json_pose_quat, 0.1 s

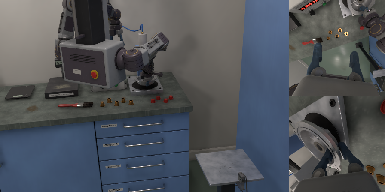R 491 -30 39, 39 29 -87, -69 -54 -49, 8. L 356 92 327, 0 0 -100, 0 -100 0, 72. Base. Camera -1335 -1095 850, 79 47 -39, 49 -87 -5
{"right": {"position": [0.491, -0.030, 0.039], "rotation": [0.224, -0.869, 0.425, -0.117], "gripper": 0.008}, "left": {"position": [0.356, 0.092, 0.327], "rotation": [0.001, -1.000, 0.000, 0.000], "gripper": 0.072}, "base": [0.000, 0.000, 0.000]}

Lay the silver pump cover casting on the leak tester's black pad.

{"right": {"position": [0.523, -0.006, 0.036], "rotation": [0.240, -0.859, 0.433, -0.130], "gripper": 0.000}, "left": {"rotation": [0.000, -1.000, 0.000, 0.000]}}
